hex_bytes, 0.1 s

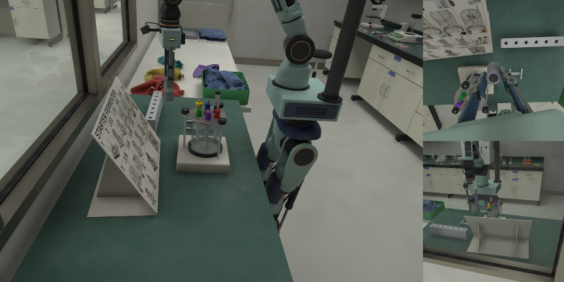R -125 382 1082, -1 100 0, -27 0 96, 36. Base. Camera 642, 4 50 87, 100 -8 0

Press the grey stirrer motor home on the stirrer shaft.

76572B76C8057F87AACFE800800800
